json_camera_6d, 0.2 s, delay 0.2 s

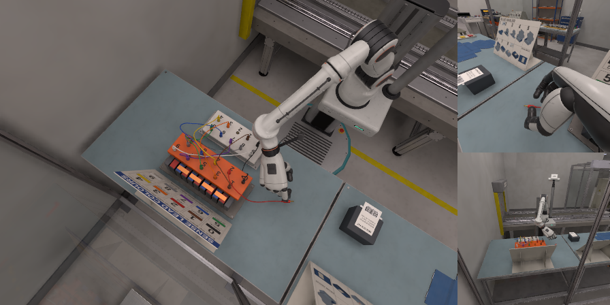R 248 136 1033, 49 38 78, -17 92 -35, 12, tips 24 42 155, 25 91 157, 9 62 105, -14 57 94, -30 55 85. Base. Camera 1113, 5 -35 -94
{"arm": {"position": [0.248, 0.136, 1.033], "rotation": [0.855, -0.033, -0.517, -0.173, 0.922, -0.345], "gripper": 0.012, "thumb": [0.024, 0.042, 0.155], "index": [0.025, 0.091, 0.157], "middle": [0.009, 0.062, 0.105], "ring": [-0.014, 0.057, 0.094], "little": [-0.030, 0.055, 0.085]}, "base": [0.000, 0.000, 0.000]}

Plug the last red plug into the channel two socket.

{"arm": {"position": [0.264, 0.143, 1.055], "rotation": [0.852, -0.035, -0.522, -0.172, 0.923, -0.343], "gripper": 0.012, "thumb": [0.024, 0.043, 0.155], "index": [0.024, 0.091, 0.157], "middle": [0.009, 0.062, 0.104], "ring": [-0.014, 0.058, 0.093], "little": [-0.030, 0.055, 0.085]}, "base": [0.000, 0.000, 0.000]}
